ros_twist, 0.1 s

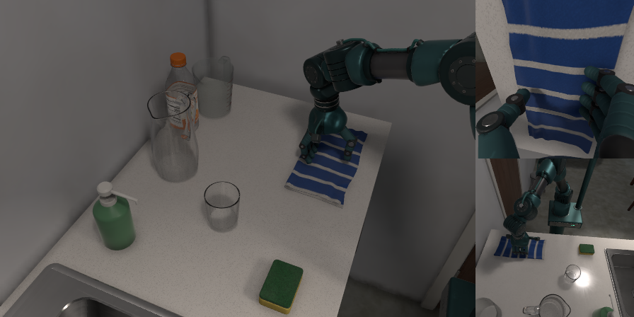R 509 -261 35, -20 0 -98, 98 0 -20, 73, tips 0 -46 145, 35 47 147, 12 46 146, -12 45 147, -35 47 146. Camera 393 620 818, 29 -67 -69, -92 -40 0

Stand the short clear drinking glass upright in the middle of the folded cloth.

twist: {linear: {x: -0.001, y: -0.002, z: 0.053}, angular: {x: -0.03, y: -0.15, z: 0.00}}
gripper: {position: 0.073}
thumb: {thumb_x: 0.000, thumb_y: 0.000, thumb_z: 0.000}
index: {index_x: 0.000, index_y: 0.000, index_z: 0.000}
middle: {middle_x: 0.000, middle_y: 0.000, middle_z: 0.000}
ring: {ring_x: 0.000, ring_y: 0.000, ring_z: 0.000}
little: {little_x: 0.000, little_y: -0.013, little_z: -0.003}
